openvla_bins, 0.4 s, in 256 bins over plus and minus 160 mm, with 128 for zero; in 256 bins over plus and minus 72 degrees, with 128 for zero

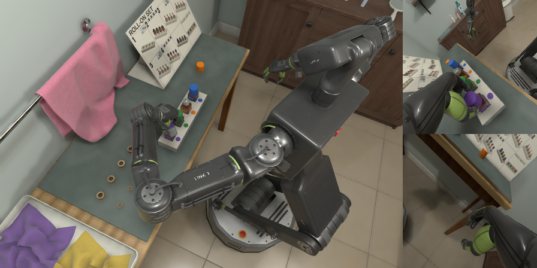R 365 -275 1469, -6 49 87, -97 -25 7, 33, tips 15 23 124, 23 71 125, 6 71 125, -10 41 66, -21 39 60. L -119 -27 1092, -6 49 87, -58 69 -43, 18, tips 16 -22 124, 15 -67 125, 7 -45 62, -10 -43 56, -22 -42 51. Base. Camera 1836, 6 -49 -87

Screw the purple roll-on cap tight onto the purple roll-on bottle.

128 128 128 128 128 128 87 128 128 128 128 128 128 128 128 128 128 128 128 128 128 128 128 128 127 126 143 153 8 128 128 128 128 128 128 128 128 128 128 128 128 128 128 128 128 128 128
